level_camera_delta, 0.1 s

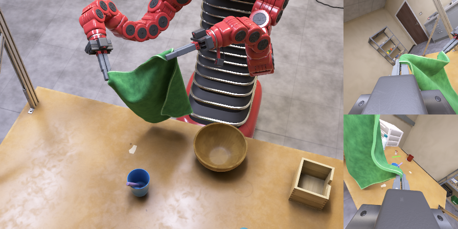R -227 1118 983, 29 35 -89, -84 -35 -41, 3. L -13 943 912, -89 4 -45, -35 57 74, 3. Camera 1409, 0 81 59, 100 0 0

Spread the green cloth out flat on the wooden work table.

R480470527490496523497 L504505516482517493497
